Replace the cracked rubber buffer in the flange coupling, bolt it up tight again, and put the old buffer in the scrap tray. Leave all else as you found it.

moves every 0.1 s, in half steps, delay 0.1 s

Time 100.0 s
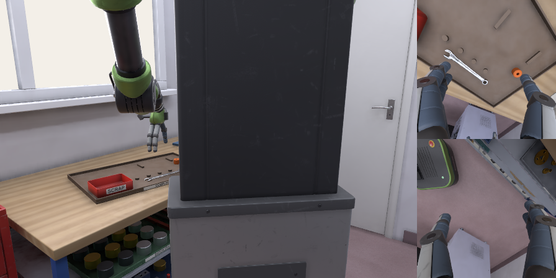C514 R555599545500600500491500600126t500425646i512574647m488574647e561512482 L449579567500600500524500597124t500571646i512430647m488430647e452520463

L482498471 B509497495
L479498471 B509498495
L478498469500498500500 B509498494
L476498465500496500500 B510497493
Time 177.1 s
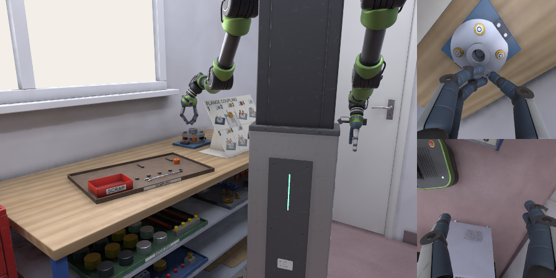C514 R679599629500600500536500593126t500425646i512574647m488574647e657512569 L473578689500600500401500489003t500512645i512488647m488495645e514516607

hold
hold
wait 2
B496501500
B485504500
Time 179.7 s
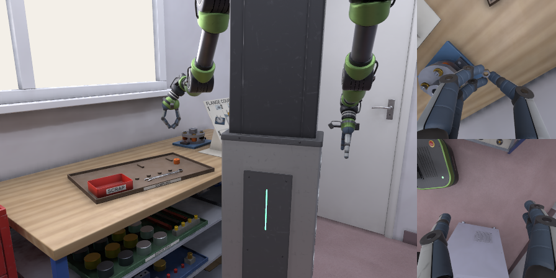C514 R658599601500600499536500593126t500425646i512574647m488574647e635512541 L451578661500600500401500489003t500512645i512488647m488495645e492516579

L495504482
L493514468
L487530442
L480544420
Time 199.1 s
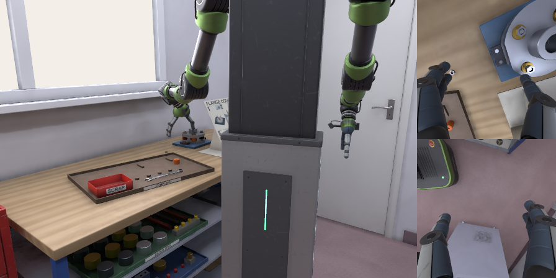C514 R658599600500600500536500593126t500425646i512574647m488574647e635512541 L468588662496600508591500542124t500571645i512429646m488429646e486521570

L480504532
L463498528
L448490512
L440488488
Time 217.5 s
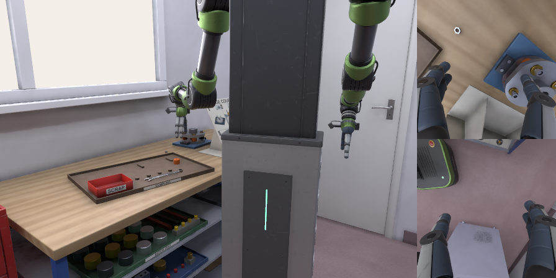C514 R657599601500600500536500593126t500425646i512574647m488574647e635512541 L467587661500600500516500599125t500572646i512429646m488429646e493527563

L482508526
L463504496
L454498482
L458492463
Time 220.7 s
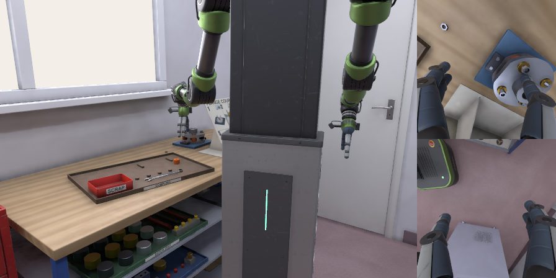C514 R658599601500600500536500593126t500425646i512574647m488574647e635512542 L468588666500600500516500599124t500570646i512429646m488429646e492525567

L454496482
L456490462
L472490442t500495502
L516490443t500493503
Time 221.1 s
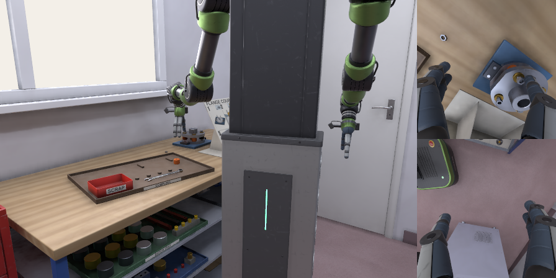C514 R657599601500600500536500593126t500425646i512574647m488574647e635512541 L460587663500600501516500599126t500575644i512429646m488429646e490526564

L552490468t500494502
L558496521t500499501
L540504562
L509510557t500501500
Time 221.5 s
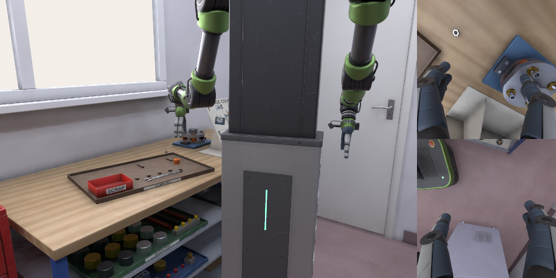C514 R657598600500600500536500593126t500425646i512574647m488574647e635512542 L467586661500600500516500599124t500571646i512429646m488429646e493527563

L482508526
L463504496t500501499
L454496482
L459490461
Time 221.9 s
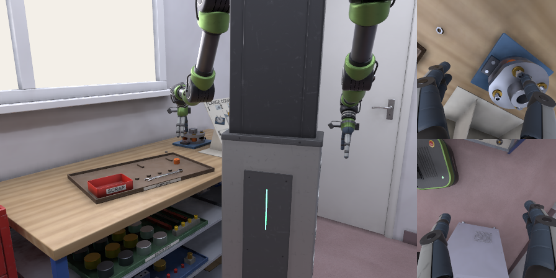C514 R657599601500600499536500593126t500425646i512574647m488574647e635512541 L465588667500600500517500599126t500575644i512429646m488429646e490524567

L474488443t500495502
L516490443t500493502
L550490467t500496502
L558496518t500499500
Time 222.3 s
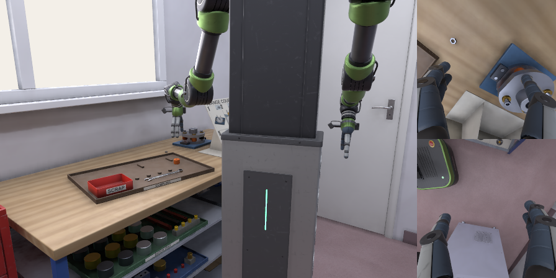C514 R657598601500600500536500593126t500425646i512574647m488574647e635512541 L462587659500600501516499599124t500571645i512429646m488429646e492528560

L539506559t500501500
L507510556
L481508528
L462502498
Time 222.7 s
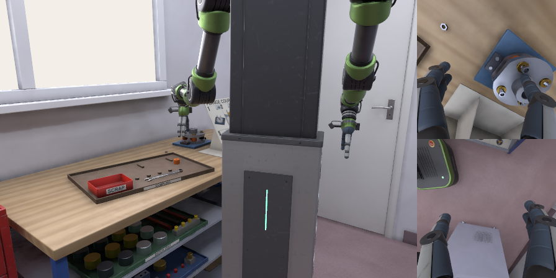C514 R658599601500600500536500593126t500425646i512574647m488574647e635512542 L468588667500600500516500599124t500571646i512429646m488429646e492524567

L455496483
L460492463
L477490442
L516490443t500495502
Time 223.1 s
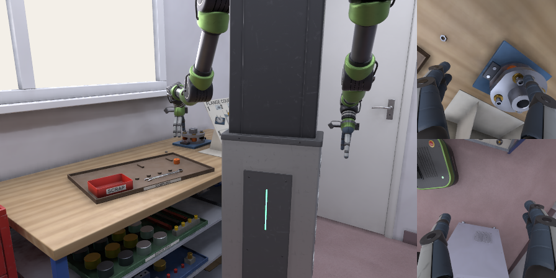C514 R657599601500600500536500593126t500425646i512574647m488574647e635512541 L461587664500600500516500599126t500575644i512429646m488429646e490526564

L551488465
L558496518t500499500
L541504560
L506510558t500501500
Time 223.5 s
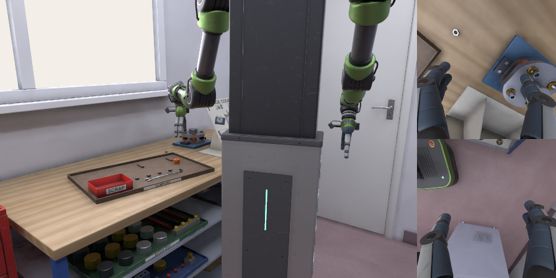C514 R658599600500600500536500593126t500425646i512574647m488574647e635512542 L467586661500600500516500599124t500571646i512429646m488429646e493527563

L481508528t500501500
L462504498
L455496483
L461492461
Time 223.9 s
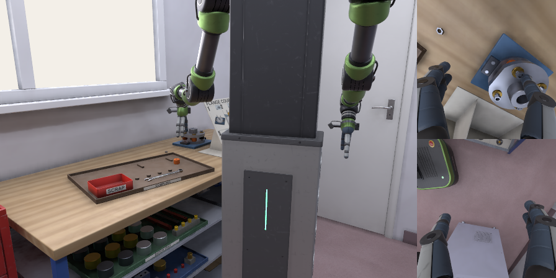C514 R657599601500600499536500593126t500425646i512574647m488574647e635512541 L465588667500600500517500599126t500575644i512429646m488429646e490524567

L474488440t500496501
L499490436t500495502
L515488447
L520492468t500499500
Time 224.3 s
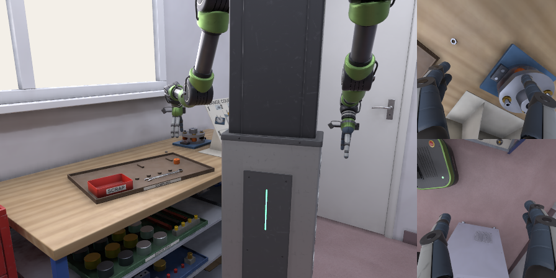C514 R657599601500600500536500593126t500425646i512574647m488574647e635512541 L461586659500600501516499599125t500572646i512429646m488429646e491529560

L514494483
hold
Lt500501500
hold
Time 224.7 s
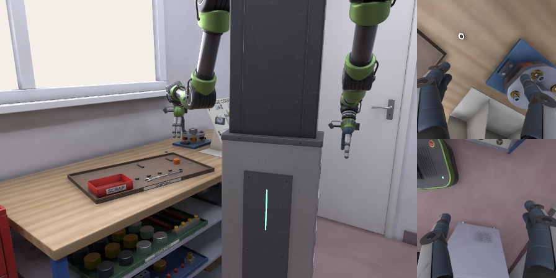C514 R658599601500600500536500593126t500425646i512574647m488574647e635512542 L463586656500600500516500599124t500571645i512429646m488429646e492530558

hold
hold
hold
hold
L509490497
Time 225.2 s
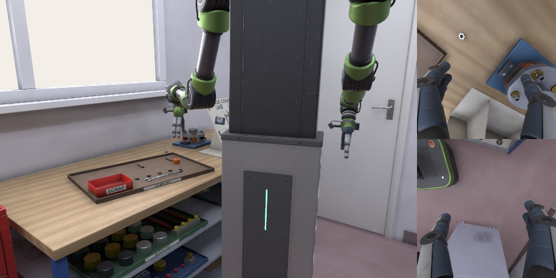C514 R657599601500600500536500593126t500425646i512574647m488574647e635512541 L463586656500600500516500599125t500572646i512429646m488429646e492530558

L518482498497498500500
L540470499492498501500
L561464504484496501500
L586464509478496504500
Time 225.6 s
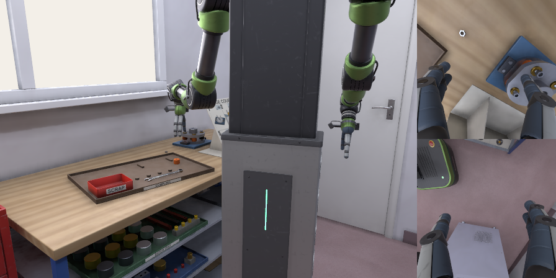C514 R657599601500600500536500593126t500425646i512574647m488574647e635512541 L466583656499600497516503599125t500572646i512429646m488429646e494530559

L597470514473496503500
L593482516475496504500
L580494514478498504500
L555506509484498501500
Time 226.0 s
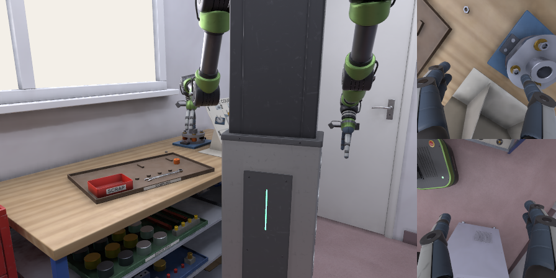C514 R658599601500600500536500593126t500425646i512574647m488574647e635512541 L482579658498599483513517598125t500572646i512429646m488429646e499526566

L531512505
L513516499
L504512498500500500500
L501506498
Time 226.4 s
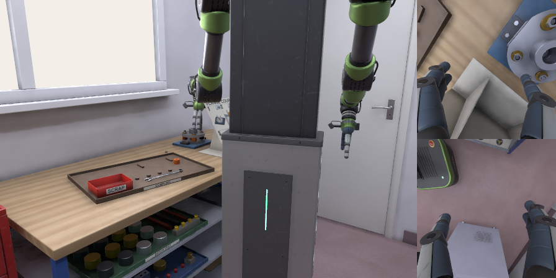C514 R657599601500600500536500593126t500425646i512574647m488574647e635512541 L487581659497597478512522597125t500572646i512429646m488429646e500525569

hold
hold
hold
hold
hold
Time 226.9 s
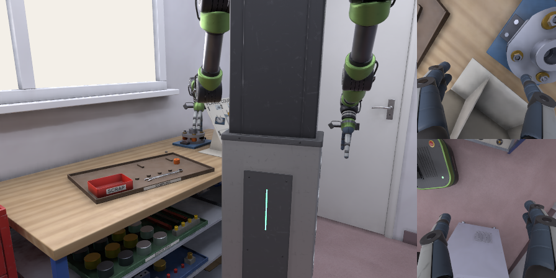C514 R657599601500600500536500593126t500425646i512574647m488574647e635512541 L487582660497598478512522597125t500572646i512429646m488429646e500525569

hold
L517502504
L532506517
L536510550
L524512573
L499508560
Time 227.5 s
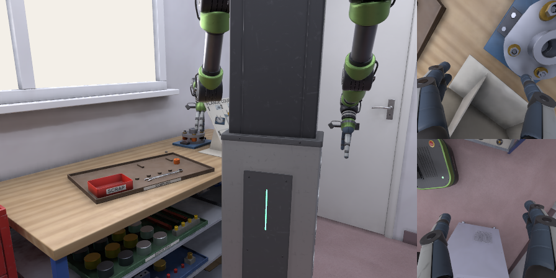C514 R657599601500600500536500593126t500425646i512574647m488574647e635512541 L492584666497597478512522597125t500572646i512429646m488429646e501520576

L480506525
L463502496
L455498481
L457494460t500497501
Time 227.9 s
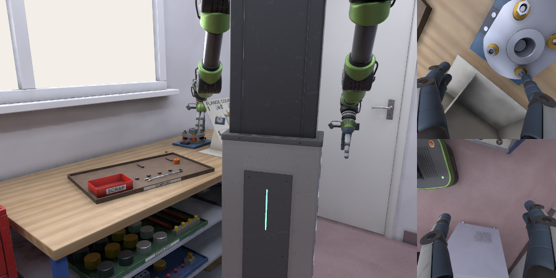C514 R658599601500600500536500593126t500425646i512574647m488574647e635512541 L489585671497598478513522597126t500576644i512429646m488429646e499517579

L474494440t500494502
L514494441t500493503
L550492467t500495502
L557496520t500498501
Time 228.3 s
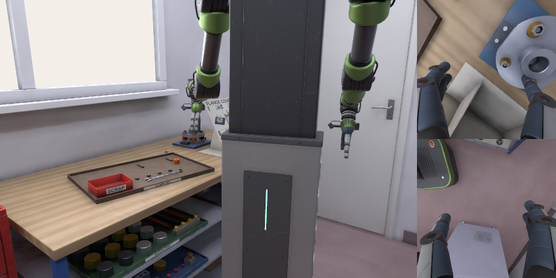C514 R657598601500600500536500593126t500425646i512574647m488574647e635512541 L486584663497598479513522597125t500571646i512429646m488429646e500523571

L538504561t500501499
L506506558t500502499
L483506525
L462502495
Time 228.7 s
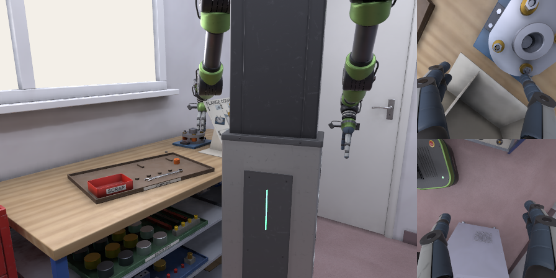C514 R658599601500600500536500593126t500425646i512574647m488574647e635512541 L492584670497597477512523597125t500571645i512429646m488429646e501517580

L455498481
L457494460
L474492440t500494502
L514492441t500492503
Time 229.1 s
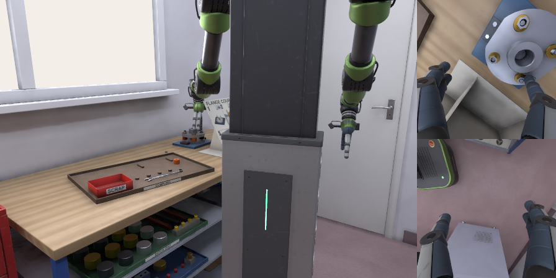C514 R657599601500600500536500593126t500425646i512574647m488574647e635512541 L485584668497598479513521597126t500577643i512429646m488429646e498520575

L551492465t500494503
L558496521t500498501
L538504561t500501500
L506506558t500502499
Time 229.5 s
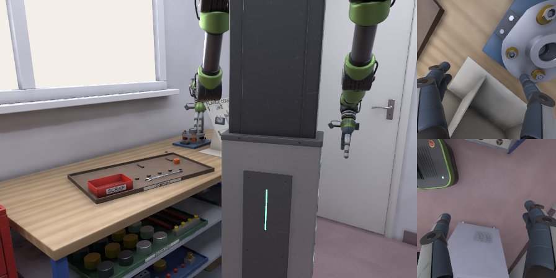C514 R657598601500600500536500593126t500425646i512574647m488574647e635512541 L491583664497598478512522597123t500570646i512429646m488429646e501520576

L480506525
L462502495
L455498481
L457494460
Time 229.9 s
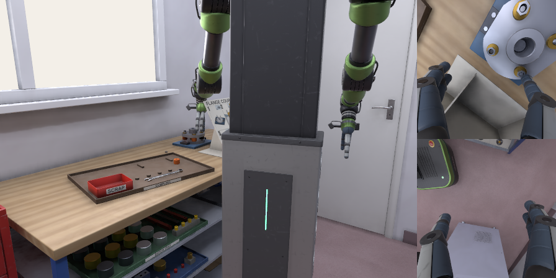C514 R658599601500600499536500593126t500425646i512574647m488574647e635512541 L489585671497598478513522597126t500575644i512429646m488429646e499517579

L474492440t500494502
L514492441t500492503
L551492465t500494503
L557496520t500498501
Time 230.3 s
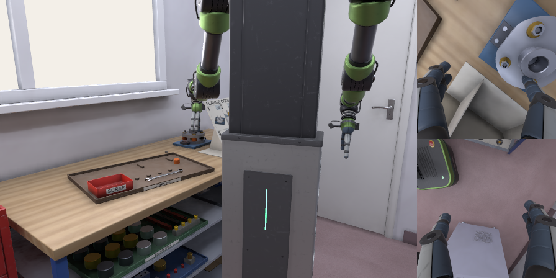C514 R657598601500600500536500593126t500425646i512574647m488574647e635512541 L486584663497598479512522597125t500571645i512429646m488429646e500523571

L538504561t500501500
L506506558
L481506523
L462504495
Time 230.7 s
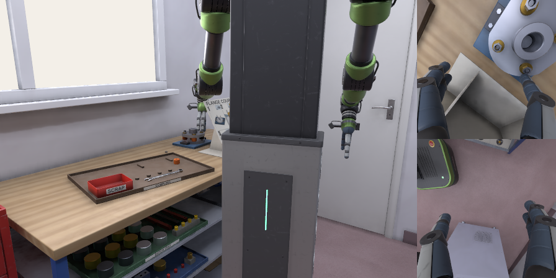C514 R658599601500600499536501593126t500425646i512574647m488574647e635512541 L491585671497597477512523597125t500571646i512429646m488429646e501517580

L455498481
L457494460
L474492440t500494502
L514492441t500492503
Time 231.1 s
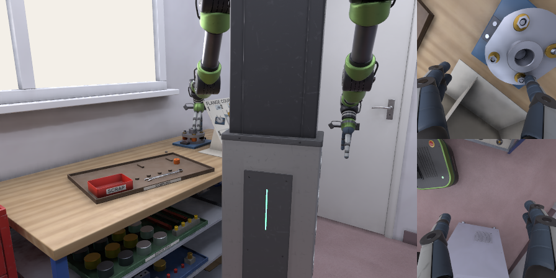C514 R657599601500600500536500593126t500425646i512574647m488574647e635512541 L485584668497598479513521597126t500578643i512429646m488429646e498520575

L551492465t500493502
L557496520t500497501
L538504561t500501500
L506506558
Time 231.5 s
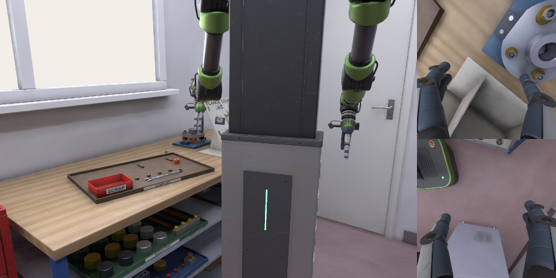C514 R657598600500600500536500593126t500425646i512574647m488574647e635512541 L491583664497598478512522597123t500570646i512429646m488429646e501520576

L481506523
L462502495
L453498480
L457494460
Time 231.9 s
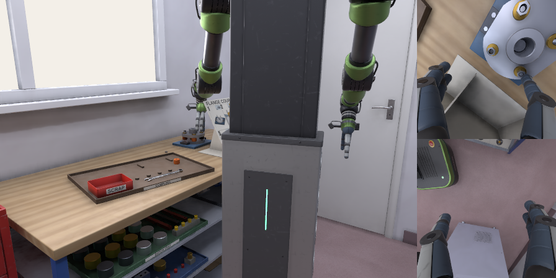C514 R658599601500600499536500593126t500425646i512574647m488574647e635512541 L489585671497598478513522597126t500576644i512429646m488429646e499517579

L474492440t500494502
L517490441t500492503
L551490465t500493502
L557494520t500497501
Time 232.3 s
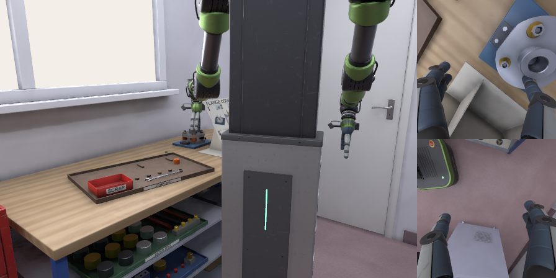C514 R657598601500600500536500593126t500425646i512574647m488574647e635512541 L486584663497598479512522597125t500572646i512429646m488429646e500523571

L538504561t500501500
L506506558
L480508525
L462502495
